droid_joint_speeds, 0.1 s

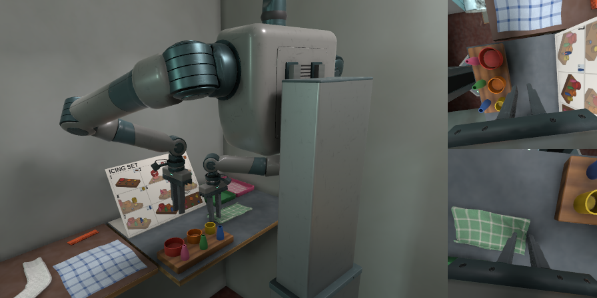R joints 23 17 -50 92 27 -95 43, 490 -111 15, 0 -3 -100, -8 100 -3, 30. L joints 74 25 -115 111 63 -67 12, 459 86 129, 0 0 -100, 99 13 0, 26. Torso joints 941. Base. Camera -494 591 658, 76 -59 -26, -61 -79 -2

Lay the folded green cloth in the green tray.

[-0.02, 0.03, 0.01, 0.02, -0.01, 0.05, -0.01, 0.76, 0.00, 0.00, 0.00, -0.01, 0.01, 0.00, -0.01, 0.80, -0.001, 0.000, 0.000, 0.00]
